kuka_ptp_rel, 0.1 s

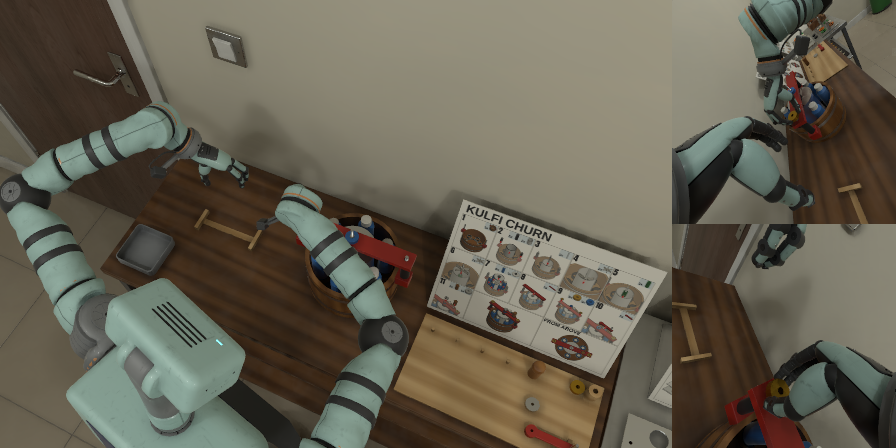R joints 94 12 -55 74 83 -89 62, 534 167 214, 0 2 -100, 75 66 1, 23, tips 12 20 104, 17 54 105, 3 57 105. L joints 75 99 -49 108 144 -77 -3, 466 308 292, 1 -1 -100, -59 81 -1, 62, tips 12 -2 105, 18 -77 105, 4 -77 106. Torso joints 214. Base. Camera 64 -359 1352, 38 33 -86, 61 -79 -4

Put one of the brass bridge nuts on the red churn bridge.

R: GRIP(7.6)
R: SET_thumb({thumb_x -1.5, thumb_y -4.3, thumb_z 1.6})
R: SET_index({index_x 0.5, index_y 2.1, index_z 0.3})
L: GRIP(62.5)
